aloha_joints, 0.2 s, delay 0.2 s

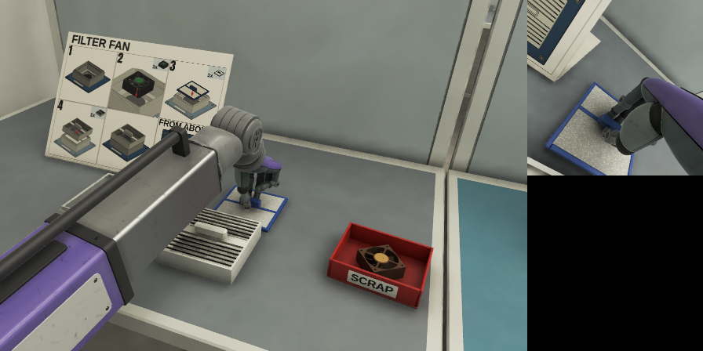R joints 7 99 175 6 -62 -10, 804 -62 24, 0 0 -100, 100 3 0, 10, tips 15 35 122, 24 60 122, 6 60 123, -9 31 78, -18 33 70. Torso joints 480. Base. Camera 112 -354 514, 81 31 -50, 38 -92 5
[0.125, 1.731, 0.175, 0.106, -1.091, -0.171, 0.11, 0.015, 0.035, 0.122, 0.024, 0.060, 0.122, 0.006, 0.060, 0.123, -0.009, 0.031, 0.078, -0.018, 0.033, 0.070, 0.480, 0.000, 0.000, 0.000]

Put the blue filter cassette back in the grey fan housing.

[0.125, 1.734, 0.176, 0.106, -1.093, -0.171, 0.00, 0.017, 0.051, 0.115, 0.023, 0.052, 0.120, 0.006, 0.051, 0.119, -0.008, 0.030, 0.072, -0.016, 0.032, 0.064, 0.480, 0.000, 0.000, 0.000]
